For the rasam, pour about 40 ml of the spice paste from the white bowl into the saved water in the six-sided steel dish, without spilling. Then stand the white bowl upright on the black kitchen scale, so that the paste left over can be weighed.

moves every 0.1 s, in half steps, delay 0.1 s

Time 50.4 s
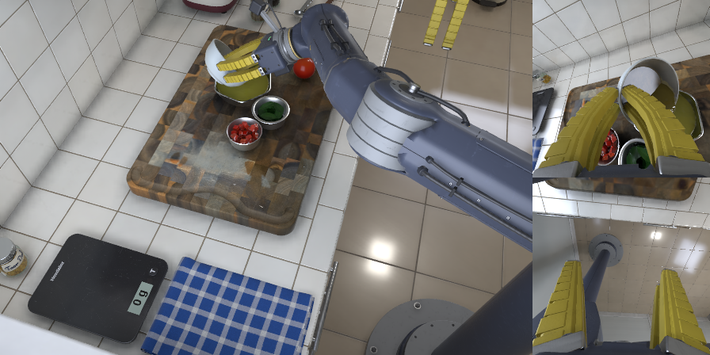C555 R577630421500600500533500595110e607601496 L480678442417553515530522593003e543620353

hold
hold
L500498500
hold
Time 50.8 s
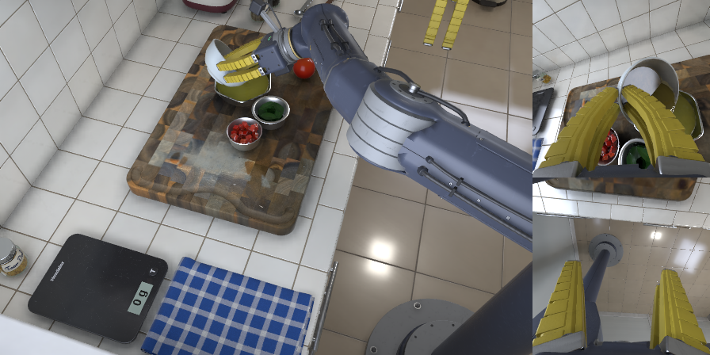C555 R577630421500600500533500595110e607601496 L480678442417553515530522593003e543620353

hold
hold
hold
hold
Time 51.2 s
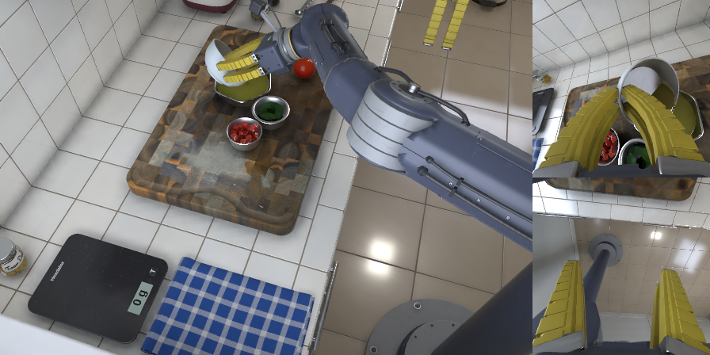C555 R577630421500600500533500595110e607601496 L480678442417553515530522593003e543620353

hold
hold
hold
hold
